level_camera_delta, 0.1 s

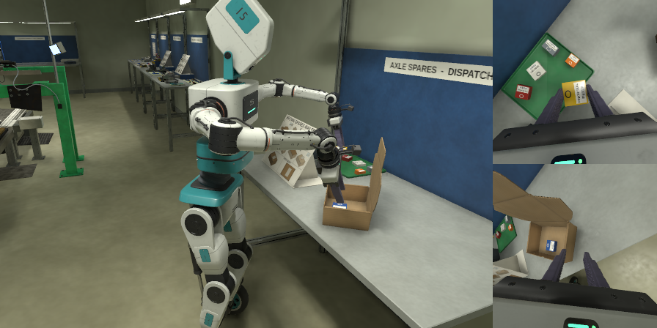R 322 515 1135, 36 84 40, -24 50 -83, 44. L 498 561 1821, 25 96 -10, -35 0 -94, 56. Base. Camera 700, 0 34 94, 100 0 0

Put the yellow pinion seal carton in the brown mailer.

R500500500 L497485438498499501495 B500500500
